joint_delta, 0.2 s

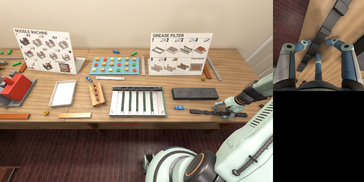R joints 46 40 111 6 26 -48, 318 -339 12, 0 0 -100, 100 -7 0, 47, tips 0 -32 147, 28 15 146, -28 15 146. Torso joints 321. Base. Head 0 57. Camera 37 211 696, 54 0 -84, 0 -100 0

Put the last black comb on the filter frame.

R500503501501496499501i499501501m500501501 B500500500
